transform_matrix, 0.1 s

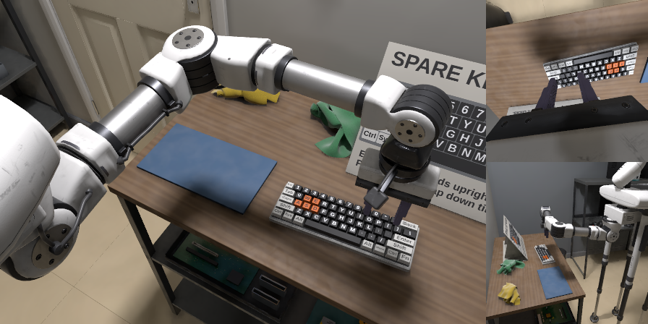R 581 -410 973, 0 0 -100, -4 100 0, 40. Base. Camera 131 -406 1571, 56 34 -75, 46 -88 -5
matrix: -0.999 -0.035 0.000 0.581 -0.035 0.999 0.003 -0.410 0.000 0.003 -1.000 0.973; gripper: 0.040
base: 0.000 0.000 0.000

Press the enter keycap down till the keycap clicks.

done
